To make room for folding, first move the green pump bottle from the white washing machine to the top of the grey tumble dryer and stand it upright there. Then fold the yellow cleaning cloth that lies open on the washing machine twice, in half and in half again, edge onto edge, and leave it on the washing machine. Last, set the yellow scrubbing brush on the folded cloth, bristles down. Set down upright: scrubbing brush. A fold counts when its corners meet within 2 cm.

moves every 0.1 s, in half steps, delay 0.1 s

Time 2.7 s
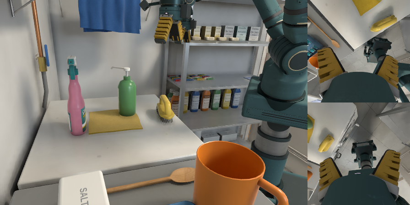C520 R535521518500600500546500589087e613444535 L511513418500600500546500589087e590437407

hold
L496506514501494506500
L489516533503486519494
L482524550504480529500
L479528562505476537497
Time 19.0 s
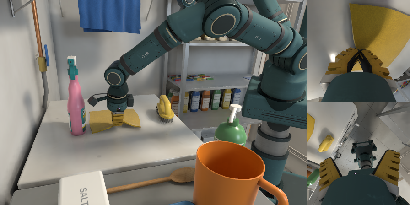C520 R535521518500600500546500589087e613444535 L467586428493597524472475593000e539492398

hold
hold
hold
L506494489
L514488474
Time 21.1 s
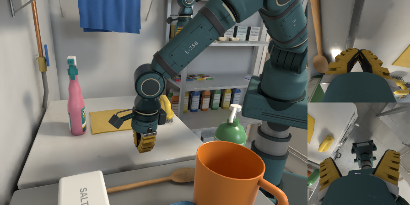C520 R535521518500600500546500589087e613444535 L494581378494599513457486589000e560477377

hold
hold
L488500525500502500514
L474500553498504500522
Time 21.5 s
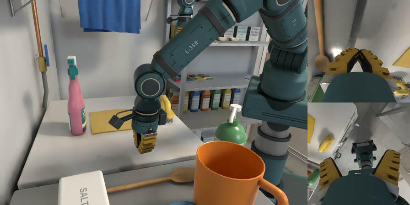C520 R535521518500600500546500589087e613444535 L493581379494599513458486590000e559477378

L460500581496506499500
L451502596494508499537
L448502601494508497500e452516551
L446500607494508497540e454520554
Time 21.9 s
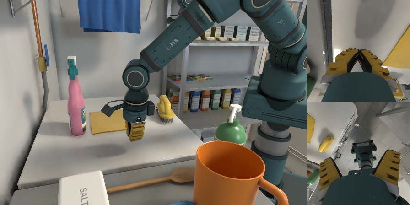C520 R535521518500600500546500589087e613444535 L483581399496599510463490592000e550479388

L445502609494508497540
L448504605494508499540
L454512592496506499530
L462524581498506500500
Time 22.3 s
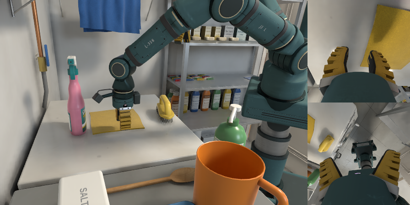C520 R535521518500600500546500589087e613444535 L472583421498600506468494594062e540485401

L476534551
L488536527
L497522510
L500506502
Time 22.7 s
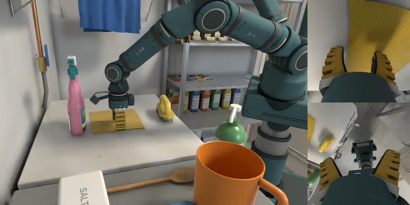C520 R535521518500600500546500589087e613444535 L469589429499600505469494595063e536491407

hold
hold
L500502498
L496508499
L494514501
